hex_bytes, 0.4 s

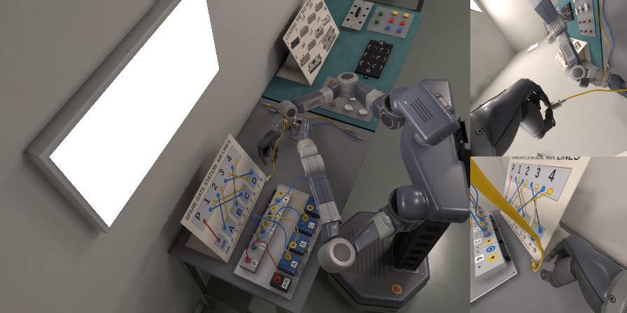R -15 1564 1004, 10 82 -56, -99 0 -17, 8, tips 15 30 124, 16 64 126, 7 43 74, -10 40 66, -21 39 59. L 62 1270 977, -72 21 66, -66 9 -74, 0, tips 17 -36 107, 19 -54 108, 7 -45 63, -10 -43 55, -22 -42 51. Base. Camera 1633, -9 83 55, 99 11 0

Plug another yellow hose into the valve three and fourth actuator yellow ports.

75176D7B3800800800E8D8008008008008008008008008008008008008008008007DA7B4791800800800FFF800800800800800800800800800800800800800800800800800800
